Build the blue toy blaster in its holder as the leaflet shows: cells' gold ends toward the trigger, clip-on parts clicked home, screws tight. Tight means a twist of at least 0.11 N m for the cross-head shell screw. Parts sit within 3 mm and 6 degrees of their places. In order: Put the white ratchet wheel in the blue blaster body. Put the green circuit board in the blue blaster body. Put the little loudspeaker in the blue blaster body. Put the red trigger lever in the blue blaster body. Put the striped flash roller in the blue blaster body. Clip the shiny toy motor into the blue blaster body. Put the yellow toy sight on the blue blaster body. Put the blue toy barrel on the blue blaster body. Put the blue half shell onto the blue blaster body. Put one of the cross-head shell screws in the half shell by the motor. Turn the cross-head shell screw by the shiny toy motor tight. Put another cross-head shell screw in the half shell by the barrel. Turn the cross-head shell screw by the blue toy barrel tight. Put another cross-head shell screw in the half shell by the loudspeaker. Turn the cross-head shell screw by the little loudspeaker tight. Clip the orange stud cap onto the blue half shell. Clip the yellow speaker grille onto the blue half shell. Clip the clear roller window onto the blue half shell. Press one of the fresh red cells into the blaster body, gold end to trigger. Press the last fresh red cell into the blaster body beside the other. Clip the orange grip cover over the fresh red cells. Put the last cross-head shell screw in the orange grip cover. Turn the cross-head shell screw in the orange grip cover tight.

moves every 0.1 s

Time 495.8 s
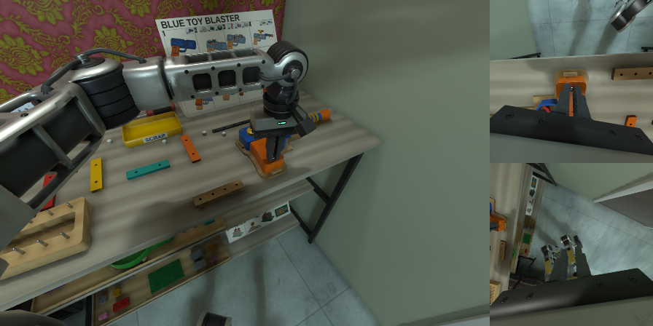C545 R580525284500600500589500454016e609478218 L516584339500600500402500481008e447531318 E512545

L500500500500504500500
L500500500500522500500
L500499500500542500500
L500499500500551500500
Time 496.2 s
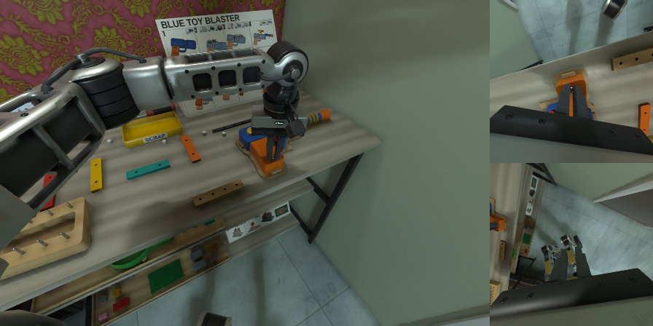C545 R580525284500600500589500454016e609478218 L516584339500600500401500513008e448531318 E512545

L500500500500552500500
L500500500500552500500
L500499500500552500500
L500499500500552500500
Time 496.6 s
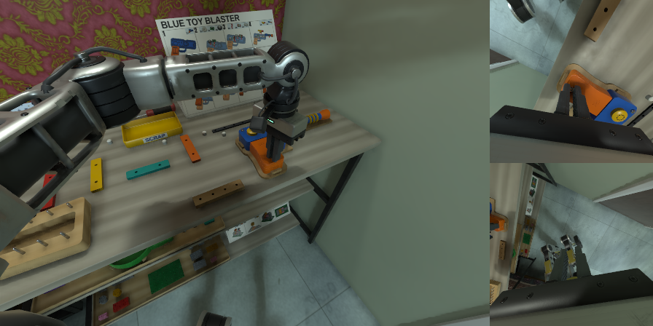C545 R580525284500600500589500454016e609478218 L517584339500600500440500580008e448531318 E512545

L499500500500552500500
L500500500500552500500
L500499500500552500500
L500499500500552500500
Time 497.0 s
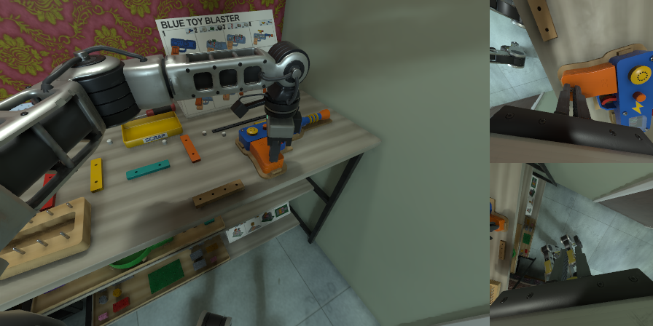C545 R580525284500600500589500454016e609478218 L517583339500600500515500599008e448530318 E512545

L500500500500553500500
L500500501500553500500
L500500501500552500500
L500500501500552500500
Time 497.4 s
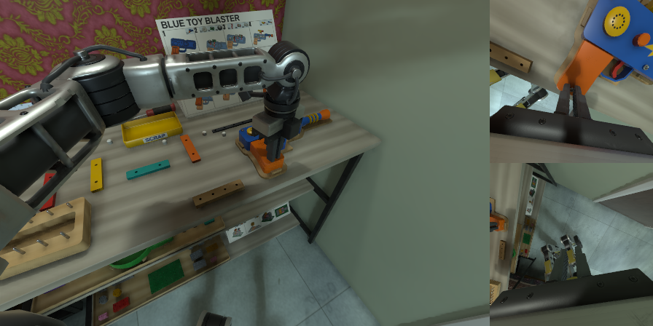C545 R580525284500600500589500454016e609478218 L517584339500600500581500558008e448530318 E512545

L500500500500552500500
L500499499500552500500
L500500499500549500500
L500500500500531500500
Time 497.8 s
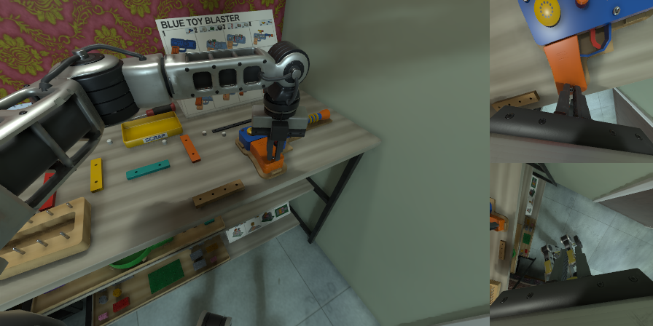C545 R580525284500600500589500454016e609478218 L516584339500600500599500486008e448530318 E512545

hold
L500500500500502500500
hold
hold
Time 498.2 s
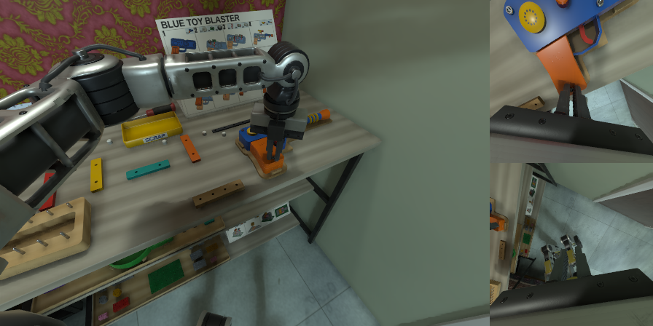C545 R580525284500600500589500454016e609478218 L516584339500600500597500476008e448530318 E512545

L500500500500522500500
L500499500500542500500
L500499500500531500500
L500500500500511500500
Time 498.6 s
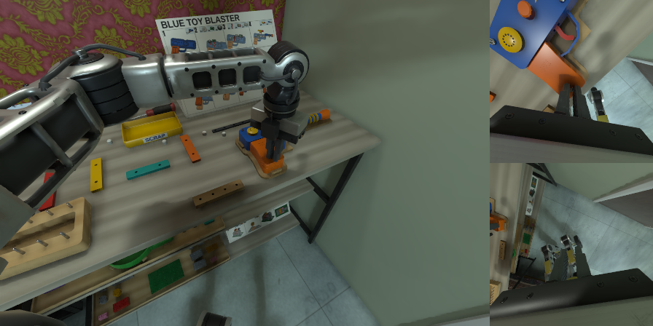C545 R580525284500600500589500454016e609478218 L516583339500600500580500440008e448530318 E512545

hold
hold
L500499500500500500514
hold
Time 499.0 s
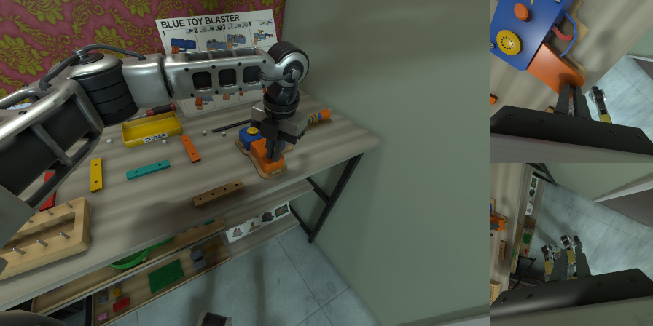C545 R580525284500600500589500454016e609478218 L516583339500600500579500439022e448530318 E512545

hold
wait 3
L500499500
L499496500
L499493500
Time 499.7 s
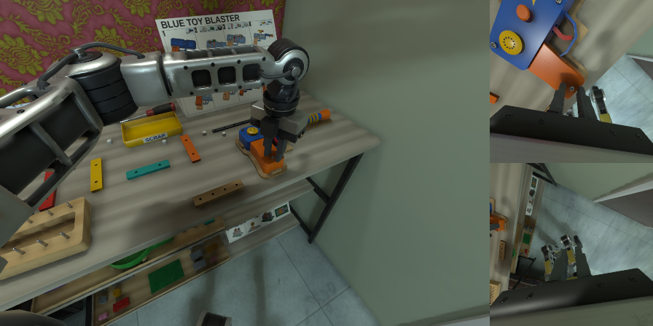C545 R580525284500600500589500454016e609478218 L516582339500600500579500439022e447529318 E512545

L500488500
L501485499
L501489499
hold
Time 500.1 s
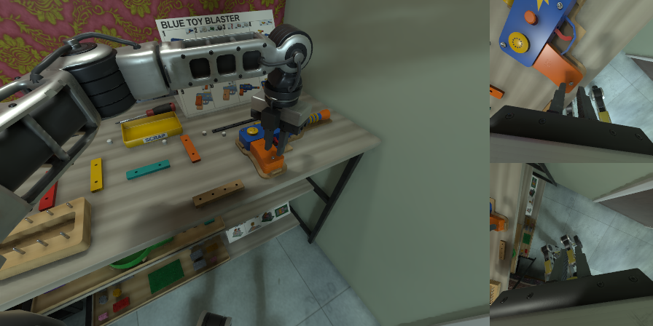C545 R580525284500600500589500454016e609478218 L516577339500600500579500439022e448527318 E512545

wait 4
L500501500
hold
hold
hold
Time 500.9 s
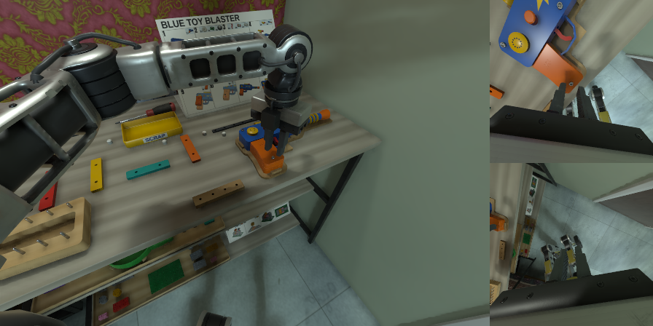C545 R580525284500600500589500454016e609478218 L516578339500600500579500439022e448527318 E512545

R500500500500500500540 L498489497500500500540
R500500500500500500540 L496477493500499500540
R500500500500500500540 L491471487500498500540
R500500500500500500540 L487472480500496500540
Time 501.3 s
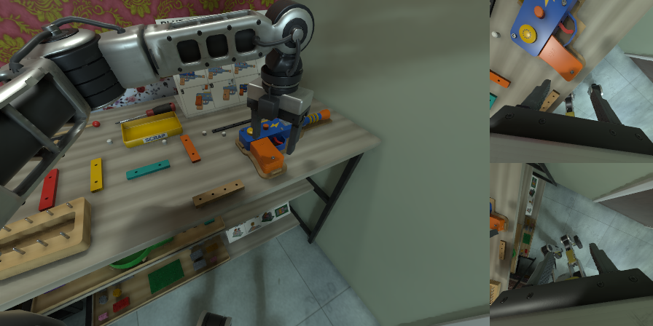C545 R580526284500600500589500454082e609478218 L514568335500600500581500441092e445523318 E512545

R500500500500500500540 L482476474500494500533
R500500500500500500515 L479480469499492500500
L478482467499492500500
L478482467500492501500
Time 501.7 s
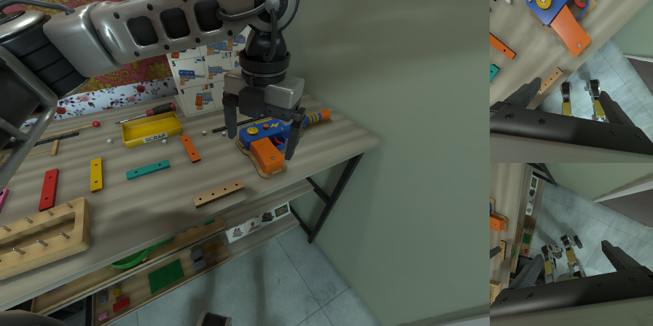C545 R580526284500600500589500454110e609478218 L505559321501600501587500450110e435519316 E512545

L478482467500491501500e479486494
L479483468499492500500e478478491
L483487475499494500500e483481491
L489492483499496500500e490490494
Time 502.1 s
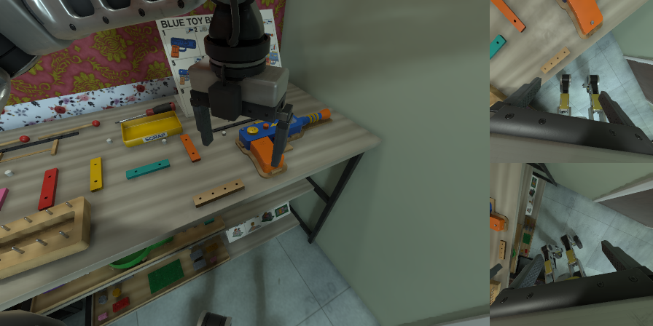C545 R580528283500600500589500454110e609481217 L497555309500600501591500459110e427514313 E512545

L495496491499498500500
hold
hold
R500500500
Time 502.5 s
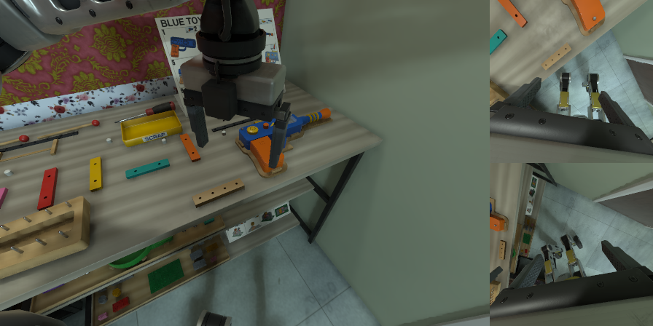C545 R580525284500600500589500454110e608478218 L496551308500600500592500461110e425510312 E512545

hold
hold
hold
hold
